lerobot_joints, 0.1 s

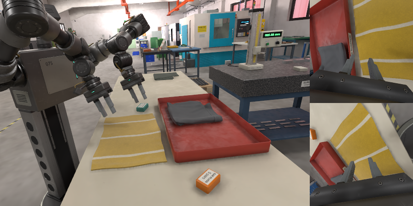R joints 122 6 -111 130 -68 -6 114, 451 -70 143, 40 3 -92, -91 -13 -40, 40. L joints 119 18 -112 127 -66 -12 -65, 502 119 144, 44 -9 -90, -89 -16 -42, 40. Torso joints 645. Base. Camera 960 -633 444, -42 84 -35, 90 43 -7
{"right_j1.pos": 122.2, "right_j2.pos": 6.3, "right_j3.pos": -110.6, "right_j4.pos": 130.2, "right_j5.pos": -67.8, "right_j6.pos": -6.4, "right_j7.pos": 113.5, "right_grip.pos": 37, "left_j1.pos": 119.0, "left_j2.pos": 18.5, "left_j3.pos": -112.3, "left_j4.pos": 127.2, "left_j5.pos": -66.3, "left_j6.pos": -11.7, "left_j7.pos": -65.1, "left_grip.pos": 36, "t1.pos": 644.6, "forward.pos": 0.0, "left.pos": 0.0, "turn_left.pos": 0.0}

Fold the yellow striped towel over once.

{"right_j1.pos": 121.2, "right_j2.pos": 1.5, "right_j3.pos": -107.9, "right_j4.pos": 128.9, "right_j5.pos": -67.0, "right_j6.pos": -2.6, "right_j7.pos": 113.0, "right_grip.pos": 37, "left_j1.pos": 117.2, "left_j2.pos": 23.6, "left_j3.pos": -112.1, "left_j4.pos": 128.1, "left_j5.pos": -64.2, "left_j6.pos": -11.3, "left_j7.pos": -64.2, "left_grip.pos": 36, "t1.pos": 644.6, "forward.pos": 0.0, "left.pos": 0.0, "turn_left.pos": 0.0}
